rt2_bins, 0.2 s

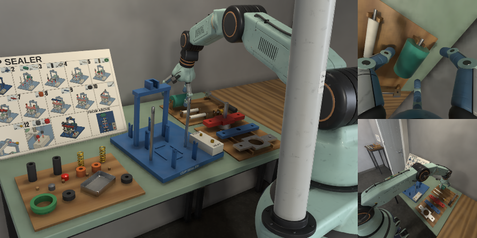R 713 -167 58, 25 -1 -97, 97 -6 25, 103, tips 0 -60 147, 52 30 147, -52 30 147. Base. Camera -325 650 571, 71 -57 -43, -60 -80 7

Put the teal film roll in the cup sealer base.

0 130 128 119 128 128 128 69 128 128 128 128 128 128 128 128 128 128 128 128
